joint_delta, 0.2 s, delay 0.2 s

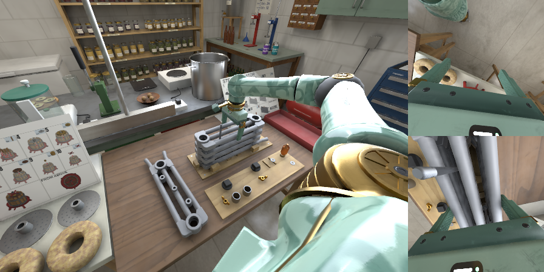R joints 100 81 -104 86 118 -90 138, 439 -552 133, 2 0 -100, 96 -28 2, 101. L joints -16 82 48 134 161 -146 101, 299 397 290, -1 0 -100, -1 100 0, 110. Torso joints 306. Base. Head -46 40. Camera 138 -63 579, 53 -55 -65, -72 -69 0

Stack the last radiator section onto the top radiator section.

R495500500503496506502484 L499497502500501497501500 B500500500
